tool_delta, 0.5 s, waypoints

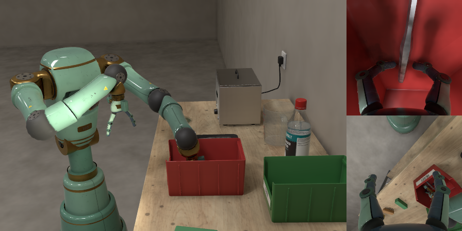R -185 468 1066, 0 100 0, 74 0 67, 83, tips 0 -50 96, 0 49 97. L 55 658 1017, 24 97 -2, 7 0 100, 22, tips 0 17 85, 0 -16 85. Camera 1562, -2 38 93, 100 5 0

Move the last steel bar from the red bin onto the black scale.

R500500500 L500500503500500500485t500494500i500508500
